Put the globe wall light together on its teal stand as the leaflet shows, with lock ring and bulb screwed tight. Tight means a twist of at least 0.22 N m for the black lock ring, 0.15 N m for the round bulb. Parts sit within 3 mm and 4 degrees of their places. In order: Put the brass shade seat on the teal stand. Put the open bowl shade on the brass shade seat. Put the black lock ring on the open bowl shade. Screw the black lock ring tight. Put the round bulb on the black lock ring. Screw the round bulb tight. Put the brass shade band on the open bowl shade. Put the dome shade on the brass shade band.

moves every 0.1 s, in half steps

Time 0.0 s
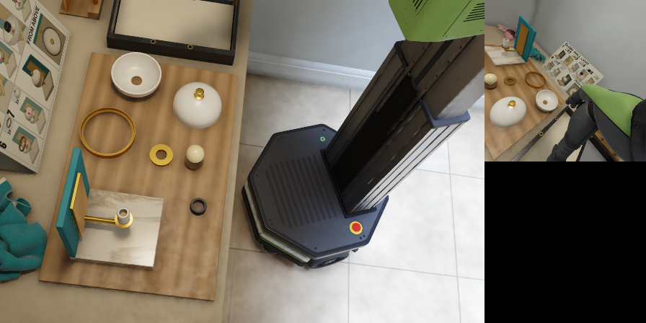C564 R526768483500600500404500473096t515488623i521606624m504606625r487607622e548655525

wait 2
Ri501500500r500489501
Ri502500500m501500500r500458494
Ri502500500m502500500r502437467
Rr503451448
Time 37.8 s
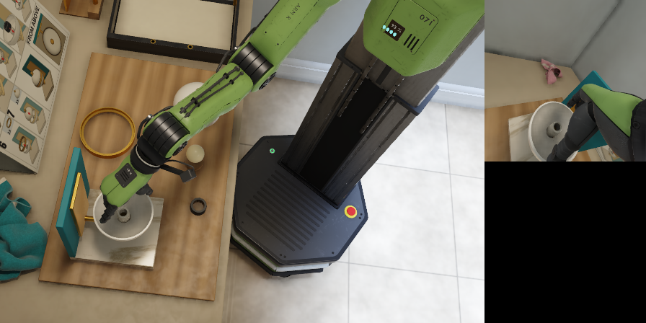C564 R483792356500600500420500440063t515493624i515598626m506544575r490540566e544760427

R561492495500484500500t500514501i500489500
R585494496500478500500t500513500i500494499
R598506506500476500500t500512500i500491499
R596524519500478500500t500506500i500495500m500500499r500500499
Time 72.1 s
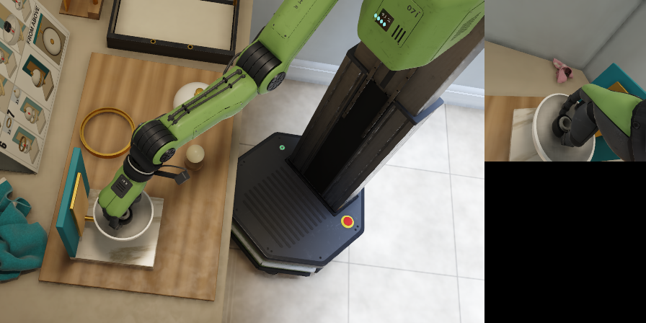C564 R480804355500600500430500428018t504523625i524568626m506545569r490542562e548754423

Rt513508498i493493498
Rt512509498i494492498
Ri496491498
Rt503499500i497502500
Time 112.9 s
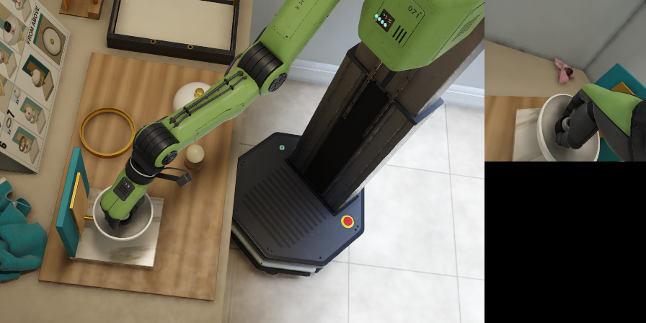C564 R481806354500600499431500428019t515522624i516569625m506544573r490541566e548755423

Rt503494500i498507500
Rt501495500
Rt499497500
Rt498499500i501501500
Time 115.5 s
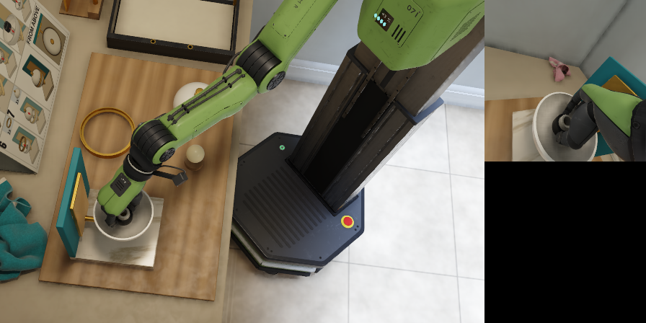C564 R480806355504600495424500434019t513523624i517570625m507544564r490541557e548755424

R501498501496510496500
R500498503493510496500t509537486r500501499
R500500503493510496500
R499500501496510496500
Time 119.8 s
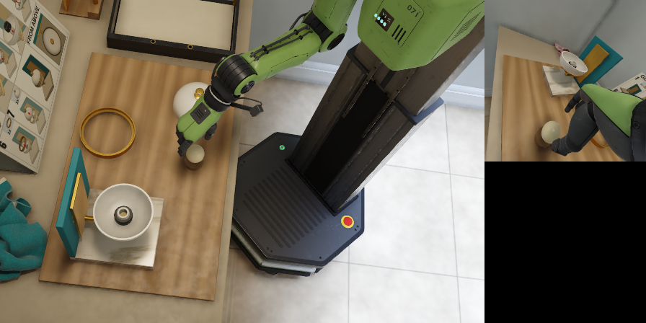C564 R518810402500600500422500437040t515509625i515584625m507544574r490541566e589772466

R500516500
hold
hold
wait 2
R501502499
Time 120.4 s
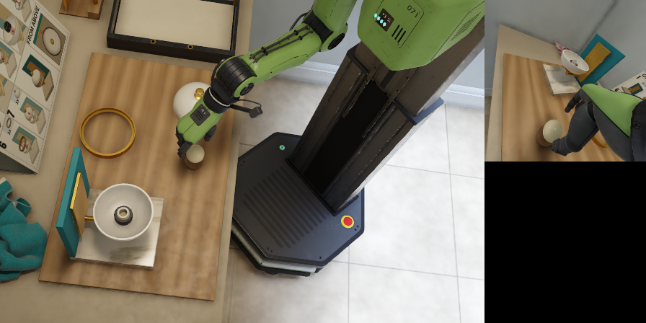C564 R518811402500600500422500437040t515509625i515584625m507544574r490541566e590772466

R501506499
R503510500
R506512500
R506512500
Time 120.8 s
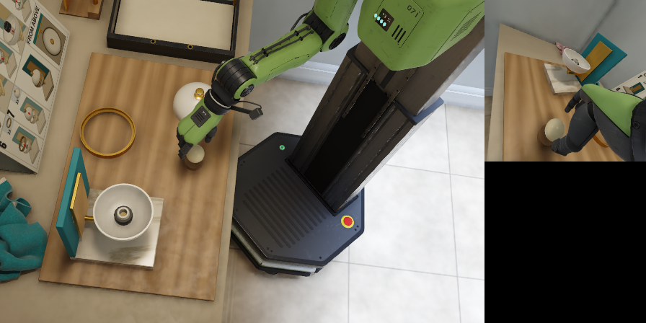C564 R519813402500600500422500437040t515509625i515584625m507544574r490541566e590772466

R503512500500500500500
R500512500
R500514500
R500512500
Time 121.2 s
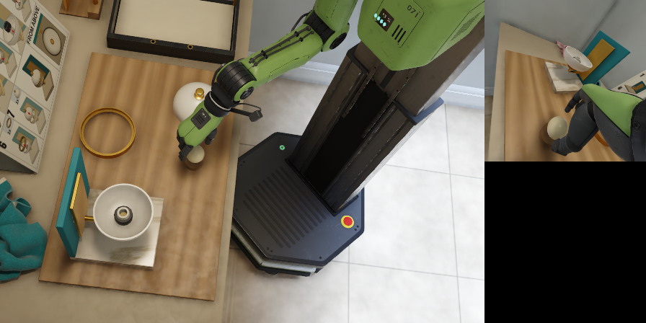C564 R519816402500600500422500437040t515509625i515584625m507544574r490541566e591772466

R501512499
R501510499
R501510499
R500510500
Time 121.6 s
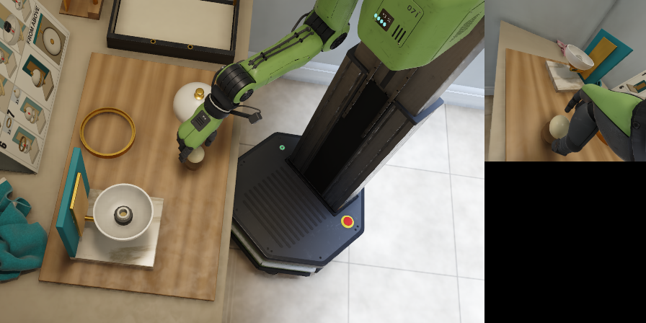C564 R519818402500600500422500437040t515509625i515584625m507544574r490541566e591772466

R500512500
R500512500
R500512500
R500512500
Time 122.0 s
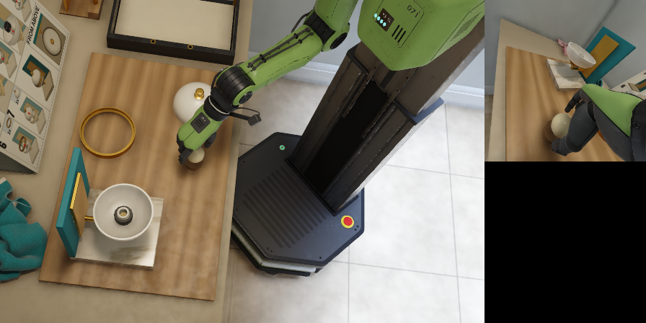C564 R519821402500600500422500437040t515509625i515584625m507544574r490541566e591772466

hold
hold
Rt500502500i500498500
Rt500504500i500495500
hold
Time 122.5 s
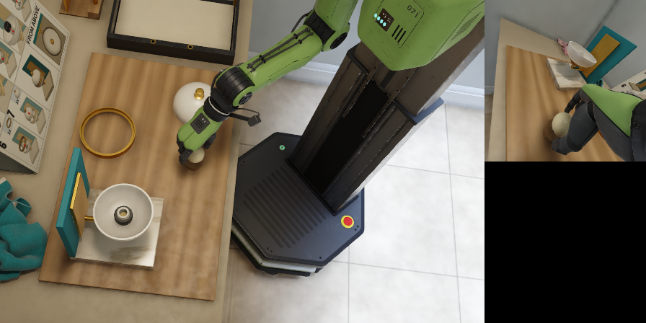C564 R519821402500600500422500437036t515512625i515581625m507544574r490541566e591772466

Rt500504500i500495500
Rt500503500i500495500
Rt500503500i500495500
Rt500504500i500495500
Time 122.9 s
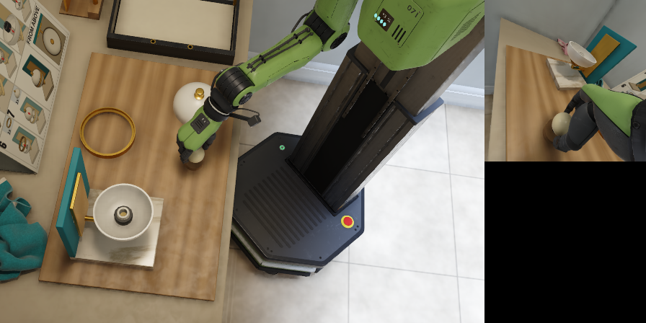C564 R519821402500600500422500437029t515515625i515575625m507544574r490541566e591772466

Rt500504500i500495500
Rt500505500i500495500
Rt500503499i500497499
Rt500507499i500493499m500500498r500500498
Rt500512498i501489498m500500497r500500497
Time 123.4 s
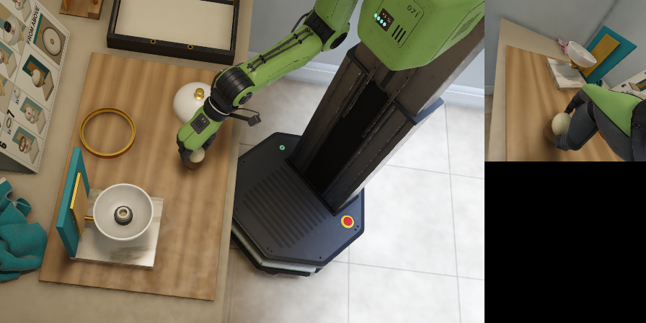C564 R519821402500600500422500437026t515517624i515573625m507544573r490541565e591772466

Rm500500497r500500497
Rt501513498i502488498m500500497r500500497
Rm500500497r500500497
Rm500500497r500500497
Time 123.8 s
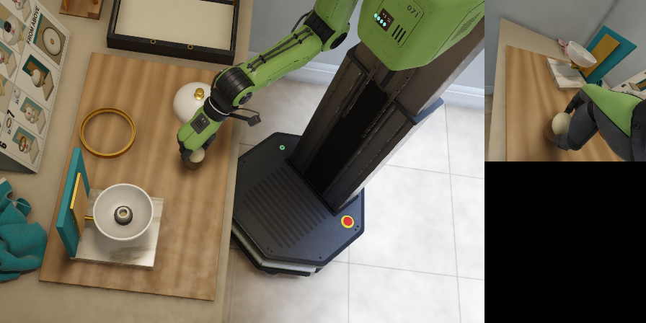C564 R519821402500600500422500437025t515518624i516572626m507544569r490541561e591772466

Rm500500497r500501497
hold
R500482497m500500497r500501497
R497460494
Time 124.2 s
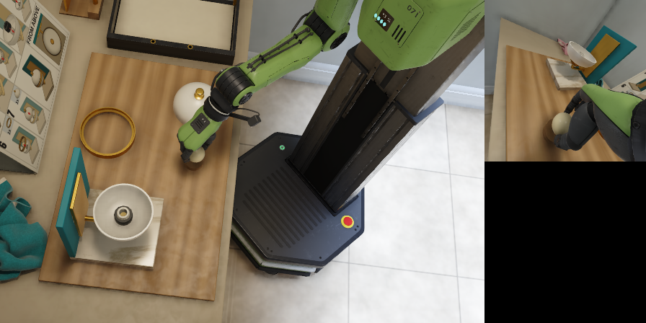C564 R519820402500600500422500437025t515518624i516572626m507544566r490542558e591772466

R487444485
R477442472500498500500m500501498r500501499
R461444454500496500500
R447448437500496500500
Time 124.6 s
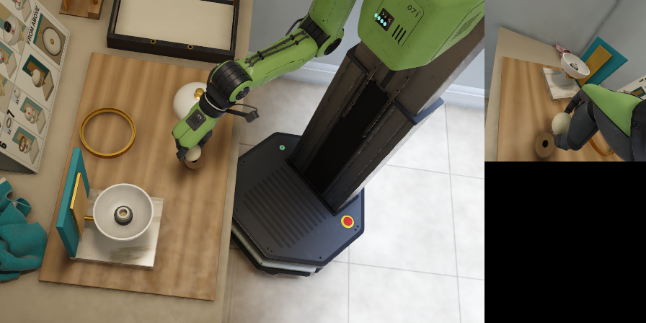C564 R515809397500600499423500436025t515518624i516572626m507545563r490543556e586772460

R441446429500494500500
R442442427500492500500
R445434427500492500500
R447426426500492500500
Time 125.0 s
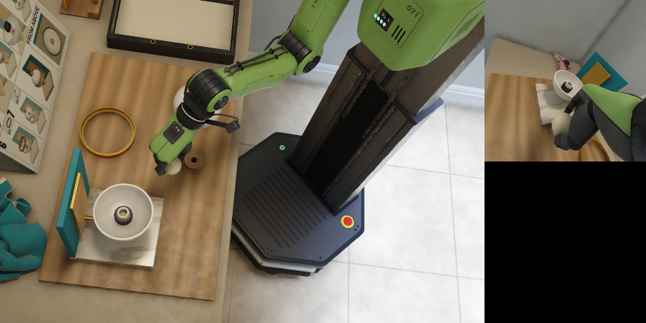C564 R503797382500600499427500432025t515518624i516572626m507545563r490543556e571770445

R447424426500492500500
R447430426500492500500
R444446426500492500500
R441464426
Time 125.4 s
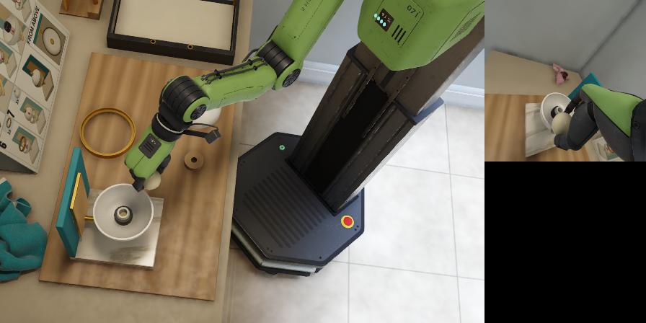C564 R492783367501600500431500428025t515518624i516572626m507545563r490543556e557761430

R441490437t502513498i500488497
R446512450
R461526468499502501500
R479526485
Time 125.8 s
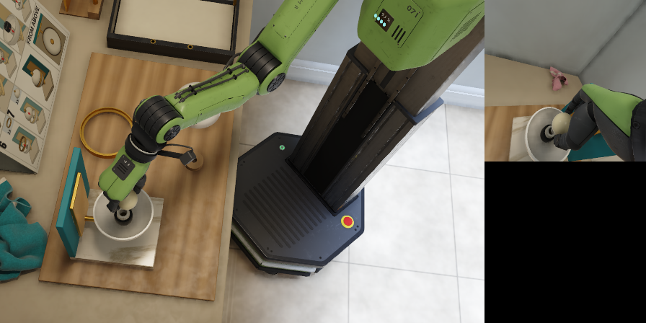C564 R481784356501600500431501428025t516518624i514571625m507545563r490543556e547753422

R491520497
R499508501
hold
hold
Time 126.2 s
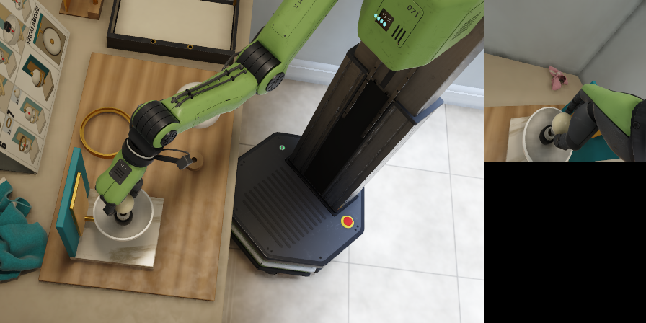C564 R480786355500600499430500428025t516518624i514571625m507545563r490543556e547753422

hold
R500502500
R500506500
R497510500
R497512500t500513498i502489498
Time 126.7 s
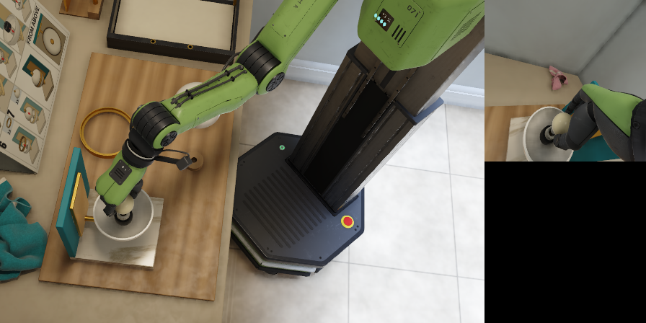C564 R480788355500600499430500428025t516518624i514571625m507545563r490543556e547753422

R497510500500500500500
R497510500
R499508499
R499506499
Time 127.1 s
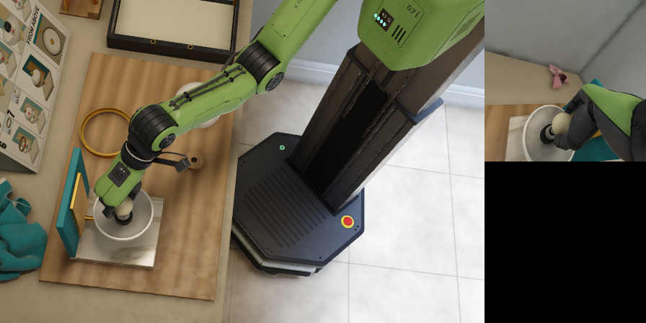C564 R480790355500600500430500428025t515518624i515571625m507545563r490543556e547753422

R500506500
R500508500
R500510500
R499508499
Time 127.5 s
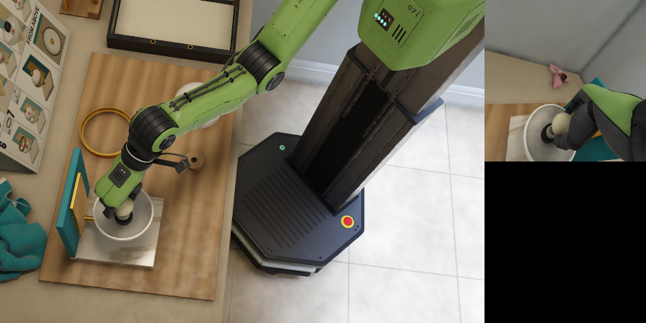C564 R480791355500600500430500428025t515518624i515571625m507545563r490543556e547753422

R499506499
hold
hold
Rt501506499i501494499m500500501r500500501
Rt500497500i500503500m500500502r500499502
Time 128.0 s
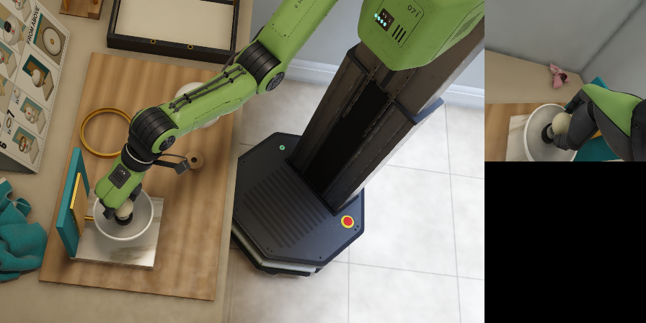C564 R480792355500600500430500428026t516517624i515571625m507545563r490543556e547753422

Rt499495500i501505500m500500503
Rt493497500i507503500r500499502
Rt485502500i514499500m500500502r500500502
Rt481507500i518493500m500500502r500500502
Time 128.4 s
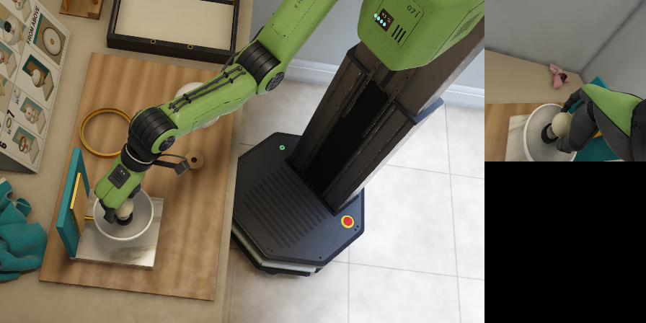C564 R479792355500600500430500428029t504515625i526574626m507545566r490542559e547753422

Rt485509500i513492500
Rt495509500i505491499m500500502r500500501
Rt503511500i497490499r500500501
Rt508511500i494489498
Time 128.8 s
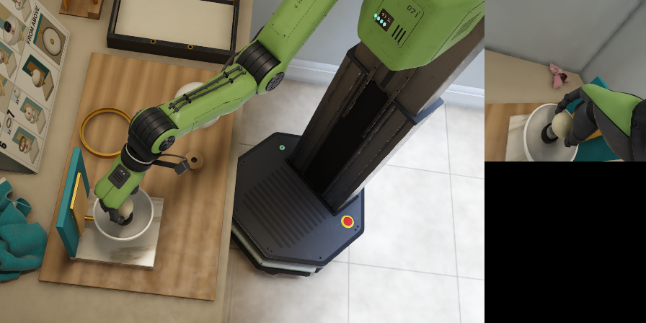C564 R479792355500600500430500428014t496525625i534564625m507545568r490542560e547753422

Rt509507500r500500501
Ri494493498
Rt510506500i493494498
Rt511505500i492494498m500500501
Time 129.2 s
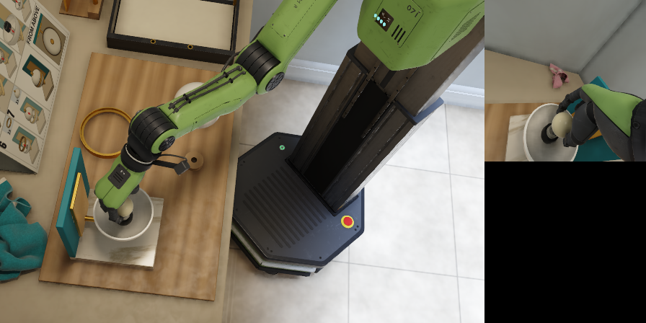C564 R479792355500600500430500428017t499523624i531565625m507545569r490542561e547754422

Rt512506500i491495498
Rt513506499i491494498
Rt513508499i491493498
Rt512509498i492492498
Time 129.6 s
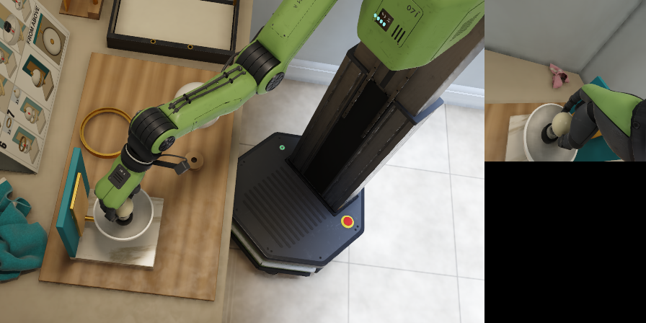C564 R479792355500600500430500428023t509519625i520569626m507545569r490542561e547754423

Rt510510498i494492498r500500501
Rt505499500i496502500
Rt503496500i499505500
Rt502495500i500506500
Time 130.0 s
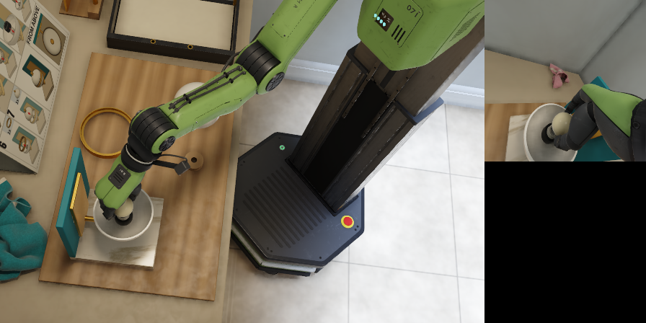C564 R480792355500600499430500428028t515516625i515573626m507545569r490542562e547754423

Rt497497500i504504500
Rt489501500i512500500
Rt482505500i517494500
Rt482509500i516492500
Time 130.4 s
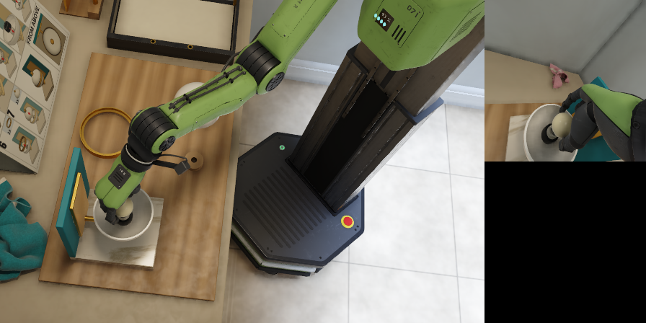C564 R480792355500600500430500428027t500516625i530572626m507545569r490542562e547753422

Rt490509500i508491500
Rt500511500i500491499
Rt507512500i495489498
Rt508511500i494490498
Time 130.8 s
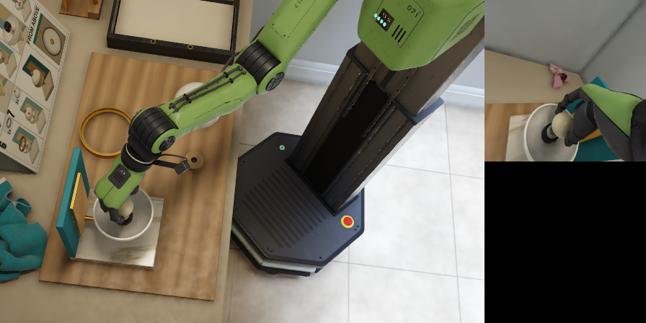C564 R480792355500600500430500428013t495526625i534564625m507545569r490542562e547753422

R500500500t509506500i494492498
Rt510505500i494493498
Rt511505500i492494498
Rt512505499i492495497
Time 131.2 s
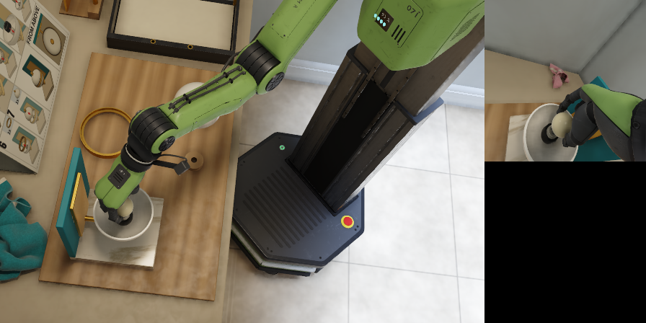C564 R479792355500600500430500428018t500522625i530566626m507545569r490542562e547754423

Rt513506499i491495497
Rt513507499i491494498
Rt513508498i492493498
Rt511509498i493492498
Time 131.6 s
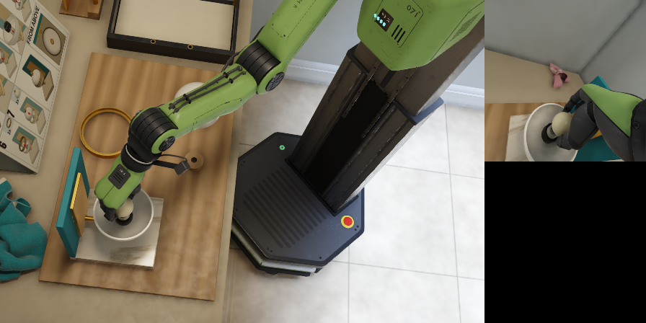C564 R480792355500600500430500428024t511519624i519570625m507545569r490542562e547754423

Rt509510498
Rt503497500i497503500
Rt501495500i499506500
Rt499496500i502506500
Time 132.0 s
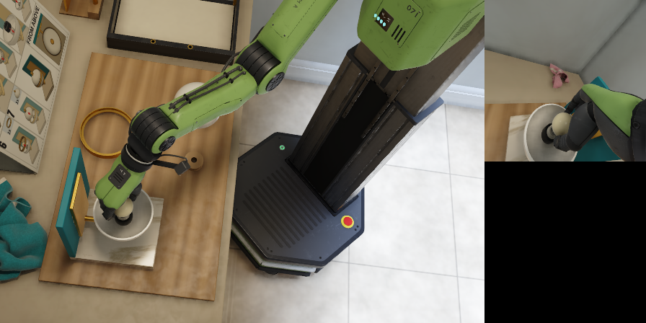C564 R480792355500600499430499428030t515515624i515574625m507545569r490542562e547754423

Rt492499500i509502500
Rt484503500i515497500
Rt481508500i517492500
Rt487509500i511492500
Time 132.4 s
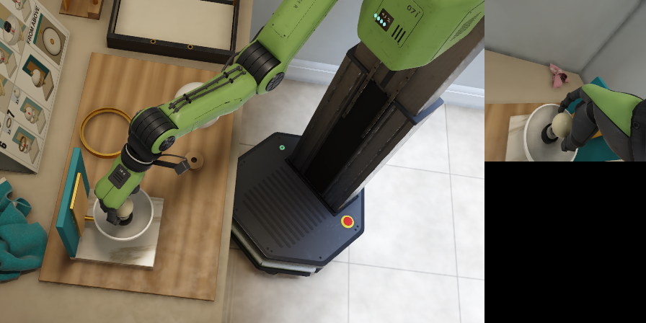C564 R479792355500600500430500428024t496518625i533570625m507545569r490542562e547754422

Rt497510500i504491500
Rt505511500i497490499
Rt508511500i494489498
R500502500t509507500i494492498
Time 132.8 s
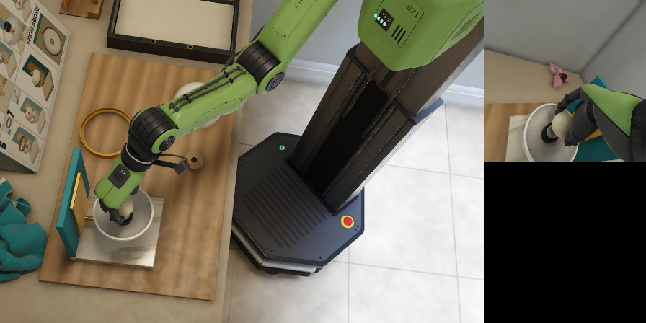C564 R480792355500600500430500428014t496526624i534564625m507545569r490542562e547754423

Rt509506500i493493498
Rt511505500i493494498
Rt511506500i492494498
Rt512506499i491494497
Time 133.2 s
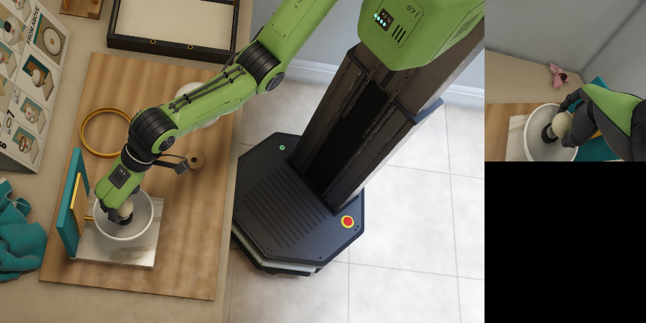C564 R479792355500600500430500428019t501522625i528567626m507545569r490542562e547754423

Rt513507499i491494498
Rt513508499i492493498
R500498500500502500500t512509498i493492498
Ri495491498
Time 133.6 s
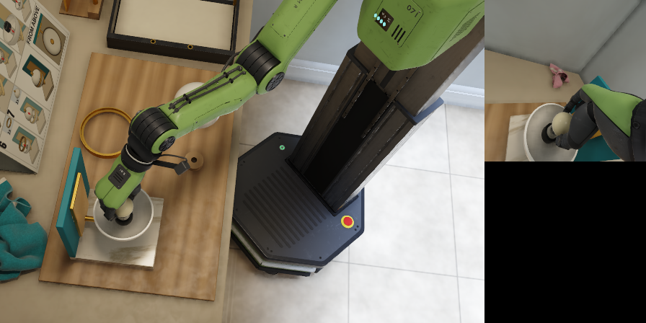C564 R480792355500600499430500429024t513519625i518570625m507545569r490542562e547754423

Rt504498500i496502500
Rt502495500i498505500
Rt501495500i500506500
Rt495498500i506503500
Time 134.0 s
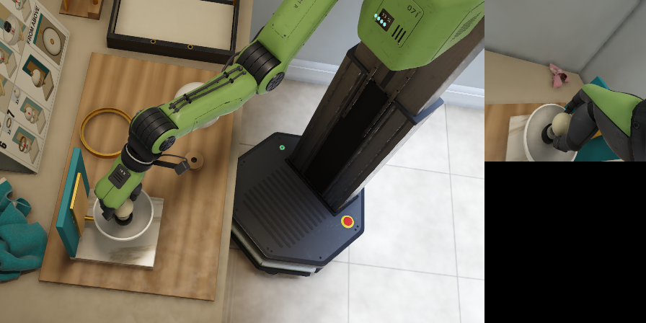C564 R480792355500600499430500429031t515514625i516575625m507545569r490542562e547754423

Rt487502500i513499500
Rt481506500i517494500
Rt484508500i515492500
Rt493509500i507491500
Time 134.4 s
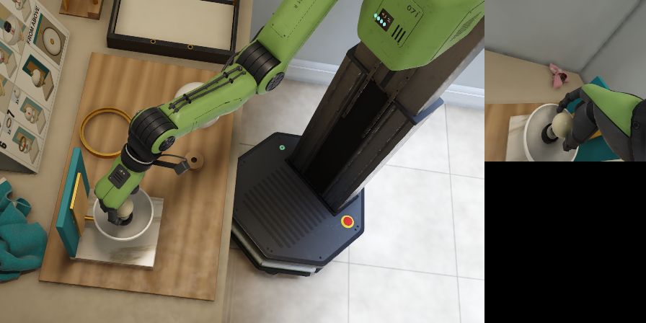C564 R480792355500600499430500429022t495519625i535569626m507545569r490542562e547754423

Rt502511500i499490499
Rt507512500i494489498
Rt509508500i494492498
R500500500i494493498
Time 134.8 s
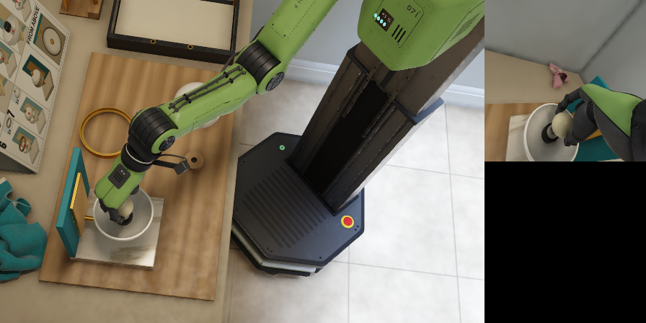C564 R479792355500600499430500429014t497525625i533564625m507545569r490542562e547754423

Rt509506500i493494498
Rt510506500i492494498
Rt512505499i492494497
Rt513506499i491494498
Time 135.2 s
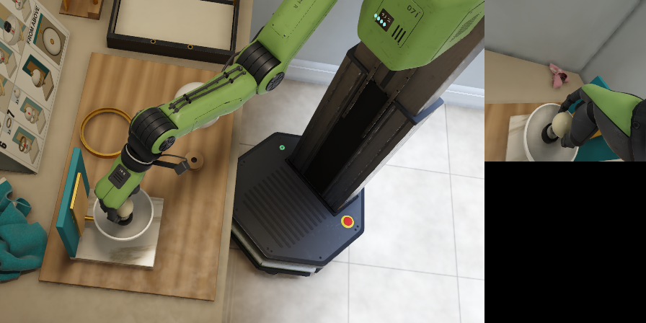C564 R480792355500600499430500429020t503521625i527567625m507545569r490542562e547754423

Rt513507498i491493497
Rt512509498i492493498
Rt510510498i494492498
Rt505499500i496502500
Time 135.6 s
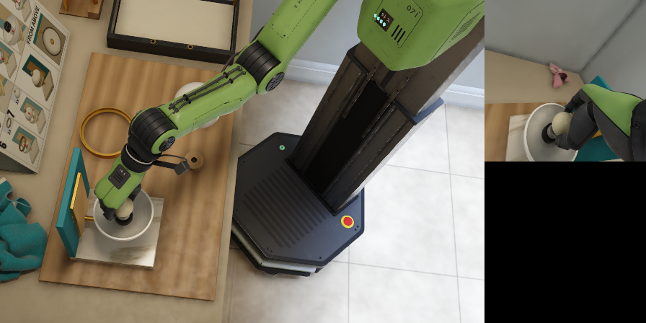C564 R480793355500600499430500429024t514518624i516570625m507545569r490542562e547754423

Rt503497500i498504500
Rt501495500i499505500
Rt498497500i503504500
Rt490500500i510501500
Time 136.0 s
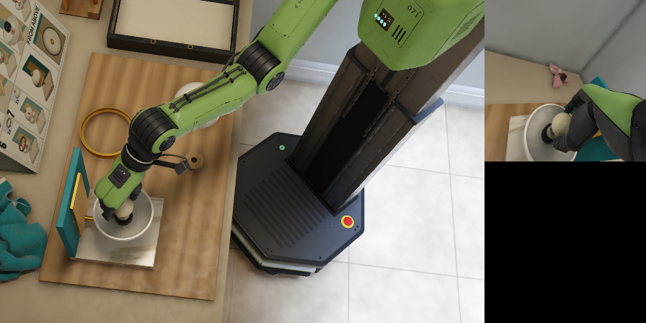C564 R480792355500600499430500429031t514514625i517575625m507545569r490542562e547754423

Rt483504500i517496500
Rt482508500i517492500
Rt489509500i510491500
Rt498510500i501491499
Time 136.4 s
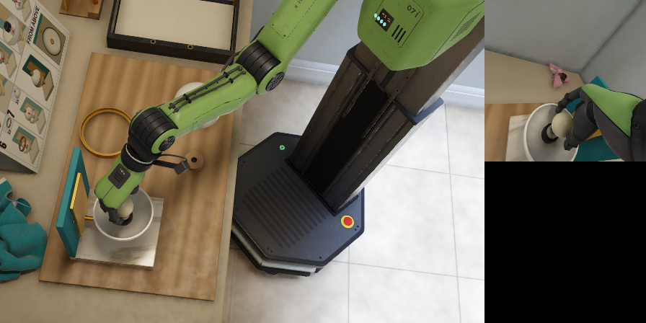C564 R479792355500600499430500429019t494522625i536567625m507545569r490542562e547754423

Rt506512500i495489498
Rt508511500i494489498
Rt509507500i494492498
Rt509506500i493493498
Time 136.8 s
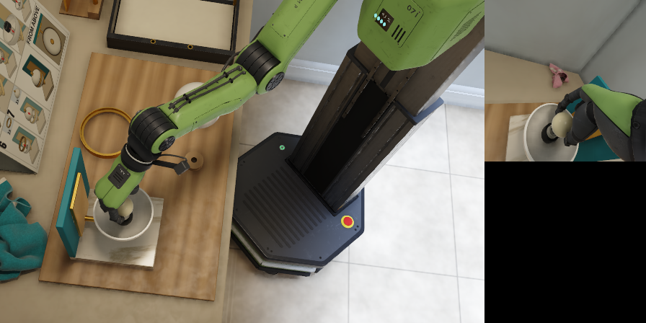C564 R479792355500600499430500429015t497525625i533564625m507545569r490542562e547754423

Rt510505500i492494498
Rt511505500i491494498
Rt512506499i491494498
Rt513507498i491494497
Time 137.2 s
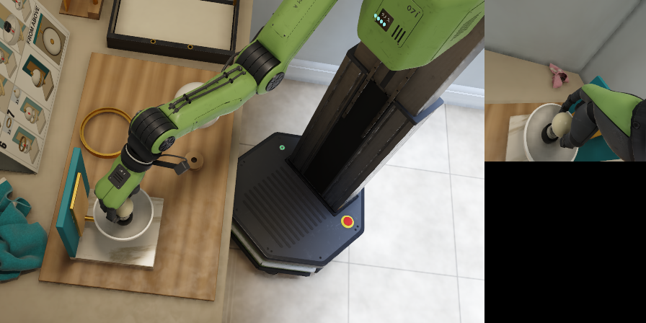C564 R479792355500600499430500429022t505520625i525569626m507545569r490542562e547754423

Rt513508498i492493497
Rt511509498i493492498
Rt509510498
Rt503498500i497502500
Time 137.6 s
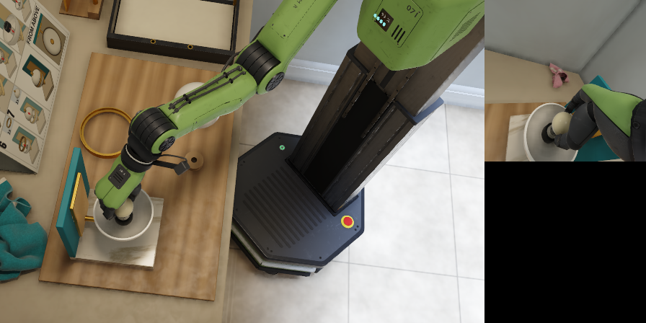C564 R479793355500600499430500429024t515519624i516570625m507545569r490542562e547754423

Rt501495500i499505500
Rt499495500i501505500
Rt493498500i507503500
Rt485502500i514498500
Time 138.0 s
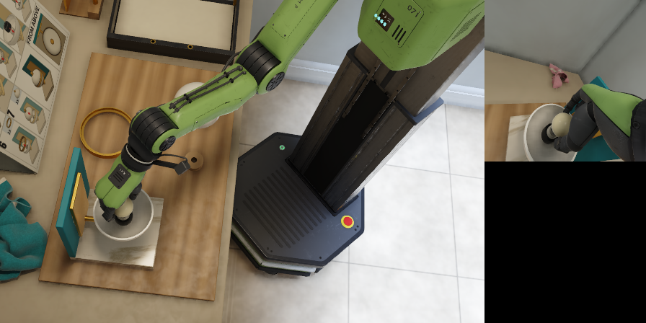C564 R480792355500600499430500429031t510514625i520575625m507545569r490542562e547754423

Rt482507500i518493500
R500502500t486509500i513491500
Rt495510500i505491500
Rt503511500i497490499
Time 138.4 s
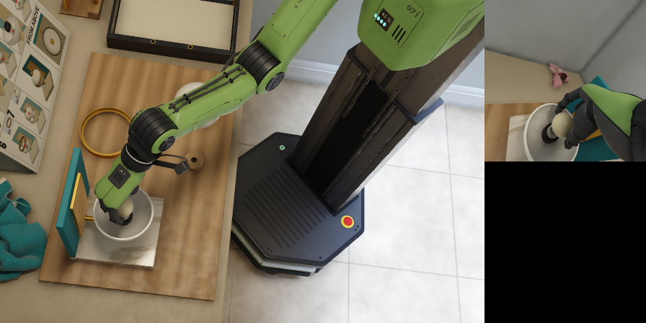C564 R480792355500600499430500429016t495524625i535565625m507545569r490542562e547754423

Rt508512500i494489498
Rt509507500i494492498
Rt509506500i494493498
Rt510505500i493494498
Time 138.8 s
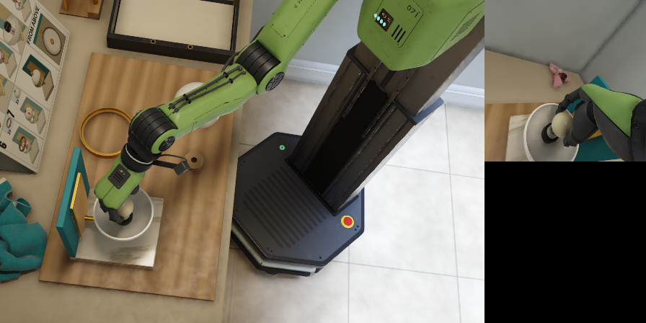C564 R479792355500600499430500429016t498524625i532564626m507545569r490542562e547754423

Rt511506500i493494498
Rt512506499i492494497
Rt513507499i491494498
Rt513507499i491493498
